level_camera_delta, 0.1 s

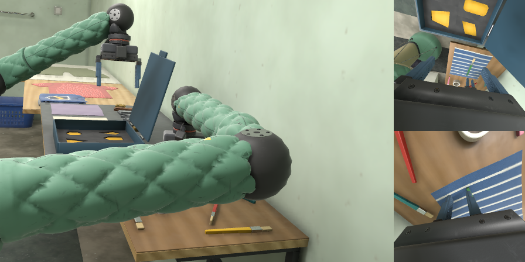R -2 427 1188, 0 100 1, -99 0 -11, 32. L -228 224 1416, 7 98 -20, 94 0 33, 110. Camera 476, 3 24 97, 99 -11 0

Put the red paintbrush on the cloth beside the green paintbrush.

R525499458500509500497 L500500500
